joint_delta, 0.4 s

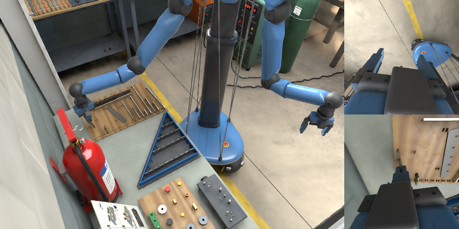R joints 54 37 53 0 -90 74, 415 -675 69, 0 0 -100, -79 61 0, 5. L joints 48 8 106 0 -114 -48, 343 503 111, 0 0 -100, 0 -100 0, 94. Torso joints 676. Base. Camera 1222 -51 1154, -64 -12 -76, -17 99 -2

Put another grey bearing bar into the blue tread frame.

R499495519500486499495 L501500500500500500500 B500500500
